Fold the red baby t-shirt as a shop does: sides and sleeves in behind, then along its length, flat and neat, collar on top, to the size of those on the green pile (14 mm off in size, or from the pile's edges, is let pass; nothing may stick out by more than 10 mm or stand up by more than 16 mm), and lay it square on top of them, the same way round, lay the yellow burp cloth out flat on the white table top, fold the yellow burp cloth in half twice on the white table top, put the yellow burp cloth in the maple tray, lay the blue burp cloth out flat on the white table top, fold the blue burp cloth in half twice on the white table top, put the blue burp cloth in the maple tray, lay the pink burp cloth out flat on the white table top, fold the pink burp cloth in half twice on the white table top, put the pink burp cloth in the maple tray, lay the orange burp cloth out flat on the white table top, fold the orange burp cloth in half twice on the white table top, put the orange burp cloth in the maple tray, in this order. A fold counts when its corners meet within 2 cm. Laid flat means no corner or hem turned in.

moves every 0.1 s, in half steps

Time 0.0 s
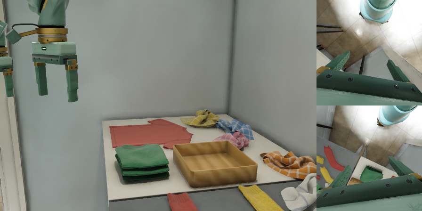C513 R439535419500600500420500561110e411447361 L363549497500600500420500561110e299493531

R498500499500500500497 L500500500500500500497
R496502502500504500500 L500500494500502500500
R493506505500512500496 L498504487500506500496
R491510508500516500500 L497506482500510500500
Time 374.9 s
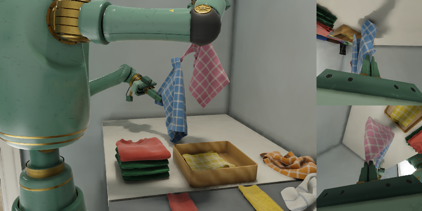C513 R536502511502590543454539420002e526492427 L505563541573543448558500581002e395560564

R509482489
R509480489
R508478491
R509478489
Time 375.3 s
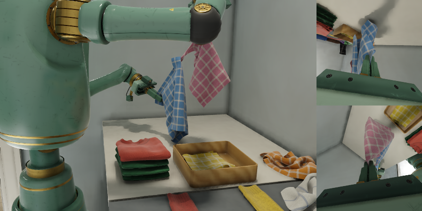C513 R537501510502590543454539420002e526491427 L505563541574543448558500581002e395560564

R509478489
R509478489
R510476488
R510476488
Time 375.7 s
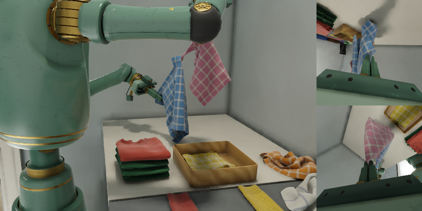C513 R537500510502590543454539420002e525491427 L505563541574543447558499581002e396560564

R512476489
R512474489
R510474488
R512472486
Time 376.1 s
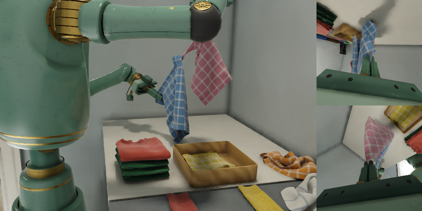C513 R537499509502591542454538420002e526490427 L505562541574543447558499581002e396560564

R513472485
R513472485
R514470486
R514470486
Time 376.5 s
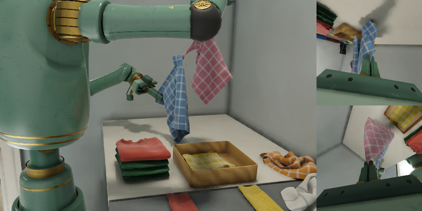C513 R538498509501591542454538420002e525489427 L505562541574542447558499581002e396560563

R513470485
R513468485
R513468485
R514468483
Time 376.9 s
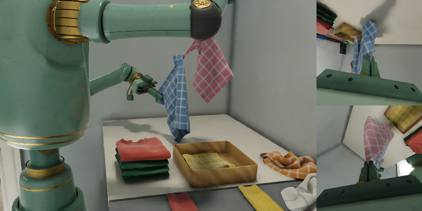C513 R538497508501591542454538420002e525489427 L505562541574542447558499581002e396560563

R516468484
R516466484
R516466484
R515466482
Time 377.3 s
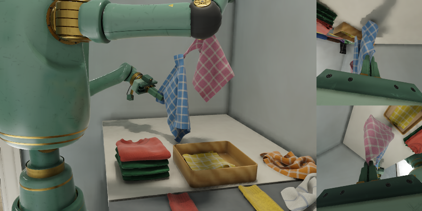C513 R539496508501591542454538419002e525488427 L506561540574542447558499581002e396560563

R515466482
R515464482
R515464482
R517464480
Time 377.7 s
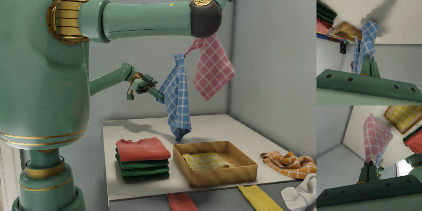C513 R539496507500591542454538419002e525488427 L506561540574542447558499581002e396560563

R518462481 L484530516
R497500500501500498500 L500500500500500500500
R498500499500500500500 L500500500
R506484492
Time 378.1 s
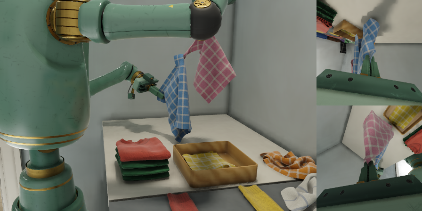C513 R539497508500591542455537419002e525488427 L507560539574541447559499581002e398560563

L492508506
hold
hold
hold
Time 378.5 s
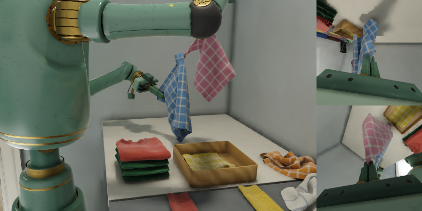C513 R539497508499591542455537419002e525488427 L506559539574541447559499581002e397560563

hold
hold
hold
hold
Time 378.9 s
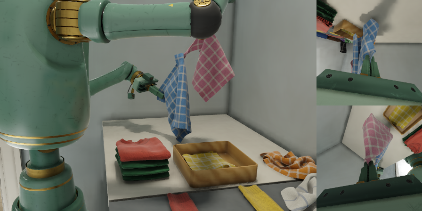C513 R539497508499591542455537419002e525488427 L506559539574541447559499581002e397560563

hold
hold
hold
hold
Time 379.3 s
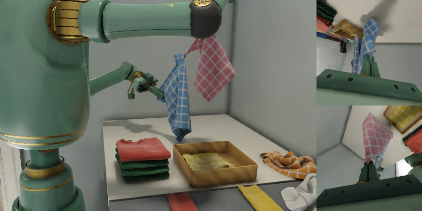C513 R539497508499591542455537419002e525488427 L506559539574541447559499581002e397560563

hold
hold
hold
hold
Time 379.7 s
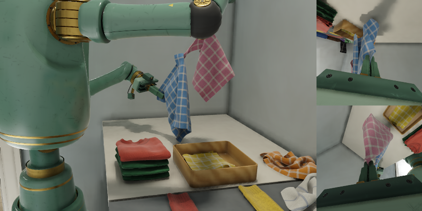C513 R539497508499591542455537419002e525488427 L507559539574541447559499581002e397560563

hold
hold
hold
hold
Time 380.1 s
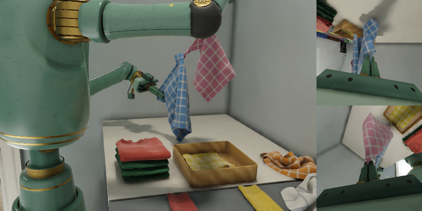C513 R539497508499591542455537419002e525488427 L507559539574541447559499581002e397560563

hold
hold
hold
hold
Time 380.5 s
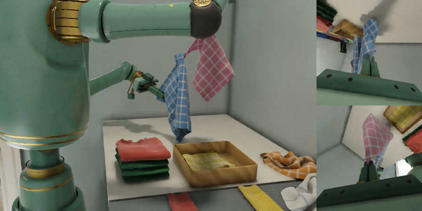C513 R539497508499591542455537419002e525488427 L507559539574541447559499581002e397560563

hold
hold
hold
hold
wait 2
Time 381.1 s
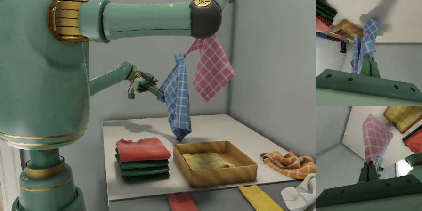C513 R539497508499591542455537419002e525488427 L507559539574541447559499581002e397560563

R501496498500502497500 L500526500
R498504506495502496500 L507542495503498505500
R494512510494504495500 L512550492505498507500
R491516514494504495500 L515554489503498505500
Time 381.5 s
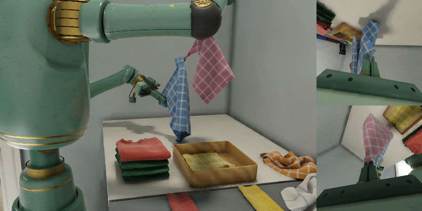C513 R538500509501592539454535418002e526488429 L509565537573543448558500581002e399560561

R487518515493502496500 L520558486505500507500
R485522518493502496500 L524560484505500507500
R486522520493502496500 L523558485505498507500
R487522518494502498500 L519554484505498507500
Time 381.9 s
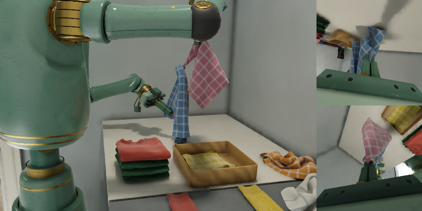C513 R535506514504594533454531417002e526489433 L515577534572547449558500581002e403560557

R487518515494502498500 L516546484e516500475
R488514511495502496500 L512536489505498504500
R492506506 L505524494
R496498502500500500500
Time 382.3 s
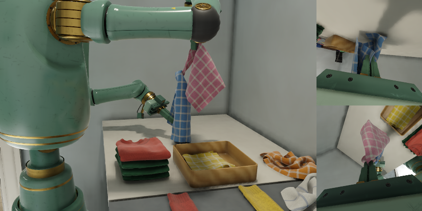C513 R533510516507595530454529416002e526490436 L518584531571550451557500582002e406560553

hold
hold
hold
hold
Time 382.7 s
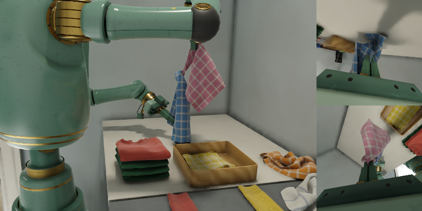C513 R533509516506595530454529416002e527490436 L518584531571550451557500582002e406560553

hold
R497500500500492500500
R496504502498486499500
R497502500498484499500
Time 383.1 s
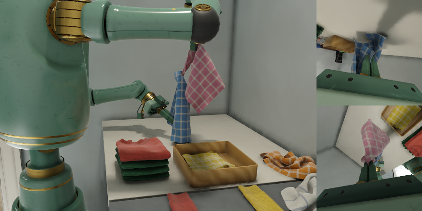C513 R533510517505595529458529414002e527491436 L518584531571550451557500582002e406560553

R498498499498482496500
R498496499500480494500
R497496500500480494500
R498498499500478494500
